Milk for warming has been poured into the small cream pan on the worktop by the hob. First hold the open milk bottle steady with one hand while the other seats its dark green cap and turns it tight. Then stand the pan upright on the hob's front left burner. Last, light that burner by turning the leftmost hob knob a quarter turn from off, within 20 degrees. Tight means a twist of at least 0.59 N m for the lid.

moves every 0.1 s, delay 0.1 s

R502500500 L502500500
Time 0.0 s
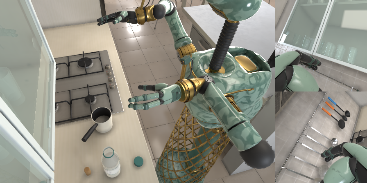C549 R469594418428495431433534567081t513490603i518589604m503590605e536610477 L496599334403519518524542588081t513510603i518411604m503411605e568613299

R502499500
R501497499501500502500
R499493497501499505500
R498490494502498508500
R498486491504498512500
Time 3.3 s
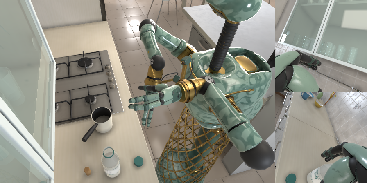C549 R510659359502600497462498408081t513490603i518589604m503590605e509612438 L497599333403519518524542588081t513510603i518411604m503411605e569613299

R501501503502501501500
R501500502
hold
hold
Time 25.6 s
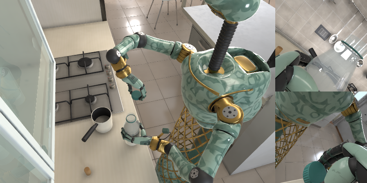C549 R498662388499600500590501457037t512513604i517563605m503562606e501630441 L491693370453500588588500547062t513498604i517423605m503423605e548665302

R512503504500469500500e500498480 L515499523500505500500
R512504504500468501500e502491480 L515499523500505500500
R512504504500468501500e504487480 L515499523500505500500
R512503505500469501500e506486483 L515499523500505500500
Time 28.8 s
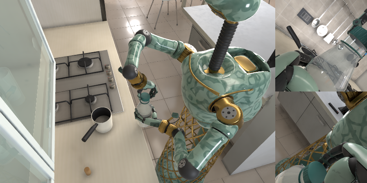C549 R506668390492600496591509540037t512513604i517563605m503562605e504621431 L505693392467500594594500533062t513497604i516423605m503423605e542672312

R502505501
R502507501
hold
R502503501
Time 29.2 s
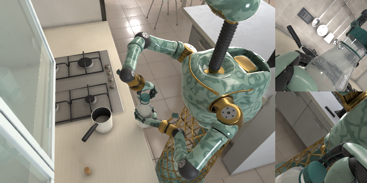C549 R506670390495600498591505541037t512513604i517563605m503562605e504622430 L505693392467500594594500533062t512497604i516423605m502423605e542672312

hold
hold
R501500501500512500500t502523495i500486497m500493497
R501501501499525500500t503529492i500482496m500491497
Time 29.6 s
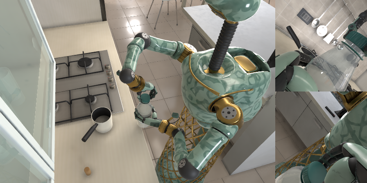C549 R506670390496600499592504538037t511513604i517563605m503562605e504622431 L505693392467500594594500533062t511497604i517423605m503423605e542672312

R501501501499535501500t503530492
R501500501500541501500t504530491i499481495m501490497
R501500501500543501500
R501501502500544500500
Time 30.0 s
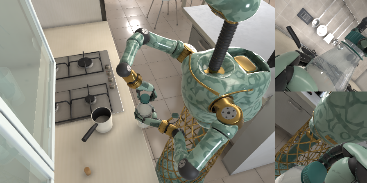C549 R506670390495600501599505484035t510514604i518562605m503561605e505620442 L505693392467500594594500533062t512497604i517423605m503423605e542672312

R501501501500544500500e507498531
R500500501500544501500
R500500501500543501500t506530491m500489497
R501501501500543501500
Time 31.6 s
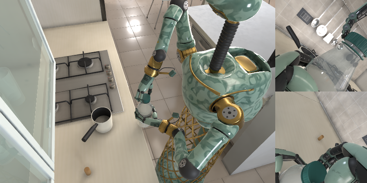C549 R506670391504600502426505433035t512514604i518563605m503561605e540590444 L505693392467500594594500533062t512498604i517423605m503424605e542672312

R503502501501539500500e496500480
R504501500501543500500e489502478
R503501500501544500500e482505477
R502501501501544499500e478509477
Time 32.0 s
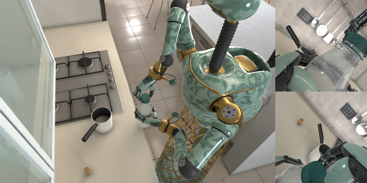C549 R506671391505600500402504480035t512514604i518563605m503561605e540590437 L505693392467500594594500533062t512498604i517423605m503424605e542672312

R502501502501544499500e477512477
R503501502501543499500e485511473
R503501501501543499500
R504500501500544500500e496509472
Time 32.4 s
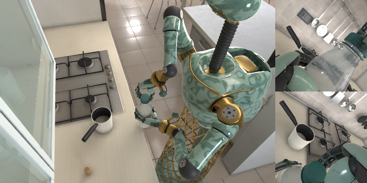C549 R506671391504600497415505553035t513514605i518563605m503561605e533594423 L505693392467500594594500533062t512498604i517423605m503424605e542672312

R504500501500543500500e494510476
R503501501500537500500t506529491e493510481
R502501501500529500500t510529491
R501501501500517499500t514529492m500487496
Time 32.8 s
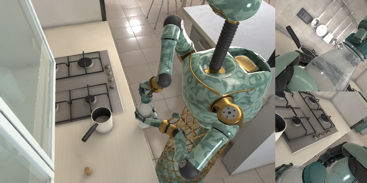C549 R506671391501600496460504592035t505515604i519562605m504563605e531597415 L506693392468500595595500532062t511498604i517423605m503424605e542672312

hold
R502500502t518529492
Lt507469497m500509499
R503500501499503500500t519530491
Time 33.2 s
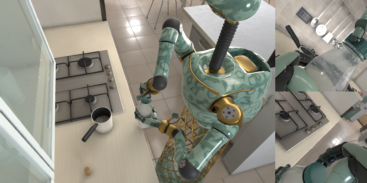C549 R506671391501600496468504595035t504515604i520561605m504563605e531598414 L505693392468500595595500532061t511498604i517423605m503424605e542672312

R502500501499513500500
R501500501499521499500t519530491i496481495m499487496
R501501501499516499500t520530490
hold
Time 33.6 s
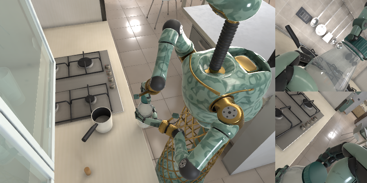C549 R507671391500600496484504599034t505515604i521561605m504562605e531599413 L506693392469500595595500531061t512498604i517423605m503424605e542671311

hold
L501499501500498500500
R502500503500502500500
hold
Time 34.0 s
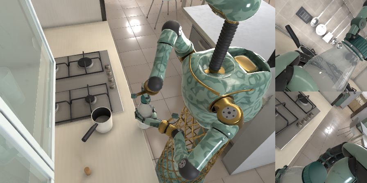C549 R507671391500600495488505599035t507515604i519562605m502561605e531599413 L505693392469500595595500531059t513496604i517424605m502425606e542671311

R501500501500503500500
R501500501500508500500
R501500502500512500500
R502500502500510500500
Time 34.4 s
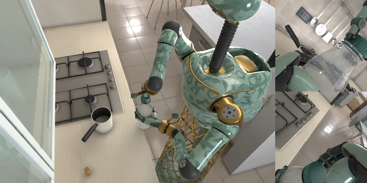C549 R506671390500600495491505600035t507515604i519562605m502561605e530599412 L505693392469500595595500531059t513496604i517424605m502425606e542671311

Rt520531490i497480494m501489497
R502500502
hold
Rt512524495i497484496m500492498
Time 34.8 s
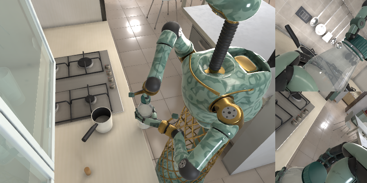C549 R506671390499600495498505600034t506515604i520562605m503562605e530600412 L505693392469500595595500531059t513496604i517424605m503425606e542671311

Rt506508499i498495499m500497499
R501498502t500499500i500501500m500501500
R501492502t502498500i500503500m500502500e495502503
R501484502t502497500i500504500m500504500
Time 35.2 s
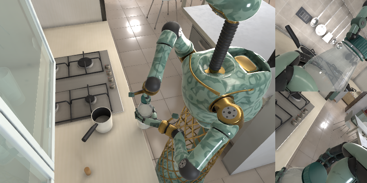C549 R506670391500600495499505600037t504513604i520563606m503562605e530600412 L505693392468500595595500532058t514496604i517424605m503426605e542671311

R498473502500499500500t501496500i500504500m500505500 Lt502472497i500519500
R492467501499495502500t504490500i499511500m500511500 L501499500
R476479501499487506500t505489501i499511500m500511500 L495499491500498500500
R459494501498479509500t506493501i498508500e489503506 L488500480500496500500
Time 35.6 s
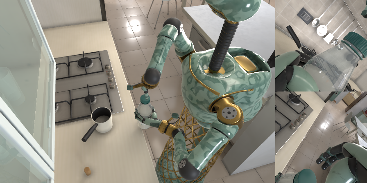C549 R504660391499600495496505600047t506509604i520568606m503568606e532597415 L505693391467500594594500533058t514495604i517424605m503426605e542672311

R451502501498476511500e485505508 L481500470500494499500
R450506499497475512500e486505508 L477501464499492499500t502472497
R452509495496474511500e486507507 L476500461499492500500
R455512491496474511500t501500500e483510505 L477500461500492500500
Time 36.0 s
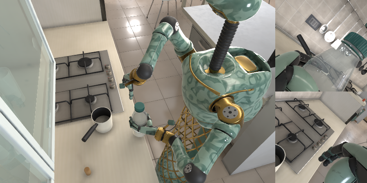C549 R484659390487598489462506592062t512502605i518576606m503576606e527598418 L497694379459500591591499541058t513495604i517424605m503426605e545667305

R458515487495475511500e481513503 L477500462500492499500
R460519483494476510500e479517500 L477500462500492499500
R462522479493477509500e478522497 L477500462500492500500
R464523476493478508500e477526495 L476500461500492500500
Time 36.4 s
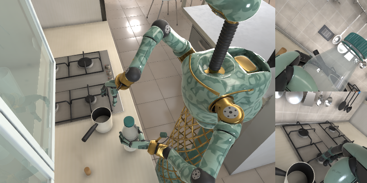C549 R464666383480595475431504572062t512502605i518576606m503576606e520603420 L486694360449500586586498551058t513495604i517424605m503425605e550662300

R466525474493479507500e476531493 L476500461500492499500
R468525474493480507500e477535493 L476500462500492499500
R473521479494482507500 L477501463500492500500
R481515485495486505500 L480502467500492500500
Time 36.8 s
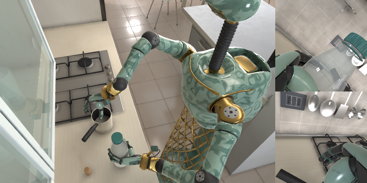C549 R448677370481590460412502547062t512502605i518576606m503576606e511615418 L474695342440500580580497560058t513495604i517424605m503425605e551660298

R491508493497492503500 L488507479499494499500
R500503499498497502500 L495512492
R504500502 L500511499
L502508502
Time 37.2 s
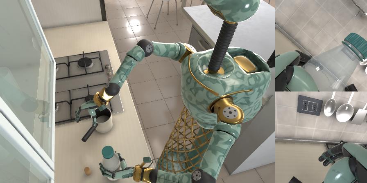C549 R442681365483587454406500534062t512502605i518576606m503576606e507621417 L467699331434500575575497566058t512495604i517424605m503425605e549661300

hold
R502501502
Lt501472497
L500502502
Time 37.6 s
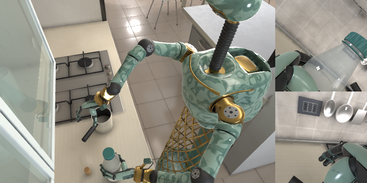C549 R442680365483587453406500534062t512502605i518576606m503576606e507622417 L468700330433500575575497567058t513495604i518423605m503425605e548662301

hold
hold
hold
hold
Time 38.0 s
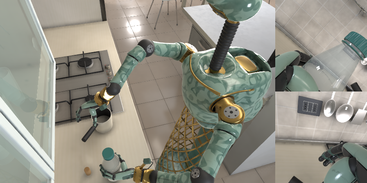C549 R442681365483587453406500534062t512502605i518576606m503576606e507622417 L467700330433500575575497567058t514495604i518423605m503425605e548663301

hold
R501501502
hold
hold
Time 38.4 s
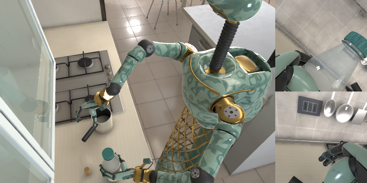C549 R442681365483587453406500534062t512502605i518576606m503576606e507623417 L467700330433500575575497567058t514495604i518423605m503425605e548663301

hold
R503510502t500504500i500497500m500495500 L502502503t499486500i500510501m500504500
R503521502 L503502502t501500500i500500501m500501500
R503529502500501500500t500504500i500496500m500495500 L503502501t500502500i500499500m500498500
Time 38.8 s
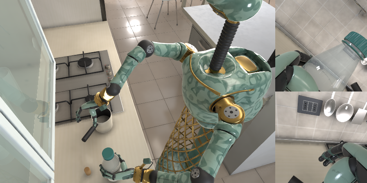C549 R442683366483587453406500534061t512502605i518576606m503575606e507623417 L467700330433500575575497567059t514496604i518423605m503425605e548663301

R503533502t500504500i500497500 L503502499t500502500i499498500m500497500
R503531501t501500500i500501500m500499500 L507501495t500502500i499498500m500496500
R503526501t500507500i500496500m500497499 L512499491t499507500i499493500m500492500
R503521501t500502500i500498500m500499500 L517497486t499512499i499493500m500488500
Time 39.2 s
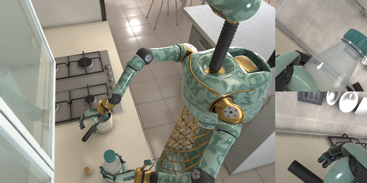C549 R442698365483587454406500535053t513507605i518573606m503571606e506632412 L469701328433501575575497567068t515500604i518418605m503421606e550662299

R504515501t500509500i500494500m500497500 L521496481t498513497i500493498e517497489
R510508500503496499500t500499500i500499500m500501500 L522492479t499506499i500497499
R517502498506491498500 L521487479
R522499499511488497500 L520478481t500499501
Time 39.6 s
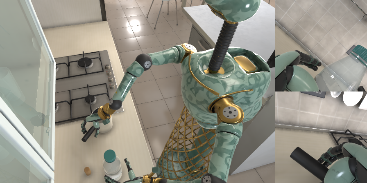C549 R444704364486589456405500531045t513511605i518568606m503569605e506634411 L478699319433501574574497567081t513512602i518411604m503411606e560658294

R526500500516485496500 L518472483
R526500501520484497500 L515473486
R524500502522484498500e502500496 L512479490
R522500504524484498500 L506489495501500501500
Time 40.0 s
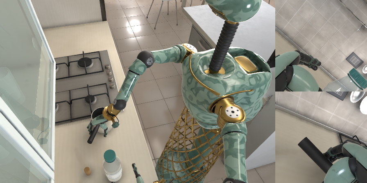C549 R453704364496597474401499512049t513509605i518570606m503570605e507630410 L484689312433501575574497567081t513511603i518411604m503410606e569652290

R519501506525483499500 L502496500
R518501506526483501500i500500499e506505488 L500499502
R518500507528484504500e504510488
R518500508529484506500e504511491
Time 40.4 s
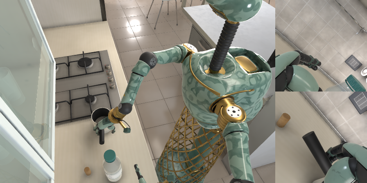C549 R461704366498599512401500486049t513509605i518570605m503570605e510630406 L486686310433500575574496567081t513511603i518411604m503410606e572651289

R517500510528484507500i500501500e503512491 L502499502
R514499509523487508500m500499500e503511492
R510499508518490507500e502512493
R506500505510494504500m501498500e500511496
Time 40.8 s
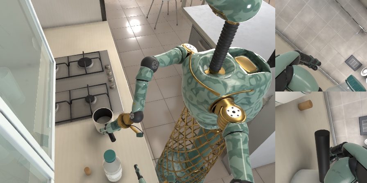C549 R467703370481585548407500463049t513509605i518570605m503571605e511633403 L486686310433500575575497567081t513511603i518411604m503410606e572651289

Re500507497
hold
hold
hold
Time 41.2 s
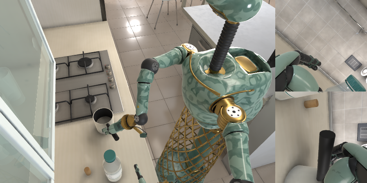C549 R468703371475580555409500458049t513509605i518570605m504570605e511634402 L486686310433500575575497567081t513511603i518411604m503410606e571651289

hold
Rm499499500
L501498503
hold
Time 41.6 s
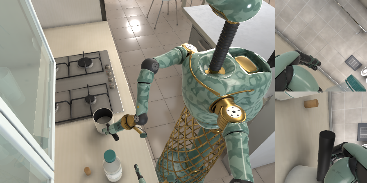C549 R468703371475580555409500459049t513509605i518570605m504570605e511634402 L486686310433500575575497567081t513511603i518411604m503410606e572651289

L501499502
hold
hold
R498501503500499500500m501500500
R495503504500498500500m501500500e496509503
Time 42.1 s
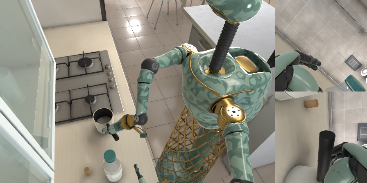C549 R468704371475580555409500458049t513509605i518570605m503569605e511634403 L486686310433500575575497567081t513511603i518411604m503410606e572651289

R492505505500496500500m500501500e493513505
R489505505500495500500e494511506
R490504505500496500500
R494504504500497500500
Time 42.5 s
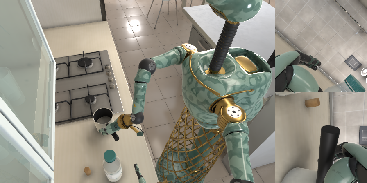C549 R463706373472580553412501453049t513509605i518570605m503570605e508637406 L486686310433500575575497567081t513511603i518411604m503410606e572651289

R498502503
R500500502500499501500
hold
hold
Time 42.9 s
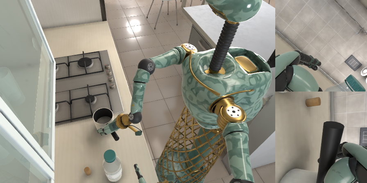C549 R462706373470580553413500451049t513509605i518570605m503570605e508638406 L486686310433500575575497567081t513511603i518411604m503410606e572651289

Rt500504500i500495500m500496500
Rm500495500
R501499502t500504500i500495500m500495500
Rt500504500i500495501m500495500
R502499502t500504500i500495501m500495500
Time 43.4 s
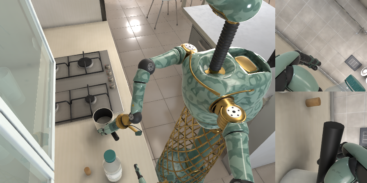C549 R462706373470580553413500451041t513512605i518565605m503565605e508638406 L486686310433500575575497567081t513511603i518411604m503410606e572651289

Rt500504500i500495500m500495500
Rt500505500i500493500m500495500
Rt500505500i500493500m500495500
Rt500505500i500494500m500495500
